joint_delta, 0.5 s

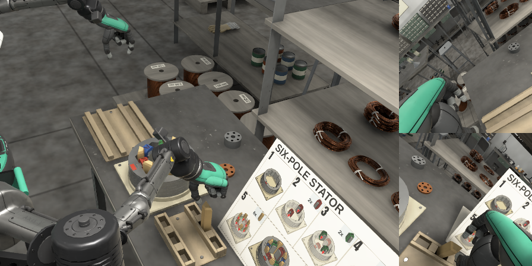R joints 126 62 -124 115 64 -55 63, 538 -235 943, 1 0 -100, 100 0 1, 17, tips 15 24 124, 15 69 126, 7 44 74, -10 41 66, -22 39 60. L joints 128 76 -105 109 81 -70 35, 527 334 1067, 0 0 -100, -100 -1 0, 33, tips 15 -14 124, 15 -79 126, 7 -44 74, -10 -40 66, -22 -40 59. Torso joints 232. Camera 132 -879 1742, 39 68 -62, 88 -47 4

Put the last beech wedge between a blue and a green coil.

R449499504498445519532500t500500500i500500500m500500500r500500500l500500500 L506501504501503494498501t500501500i500500500m500500499r500500500l500500500 T496
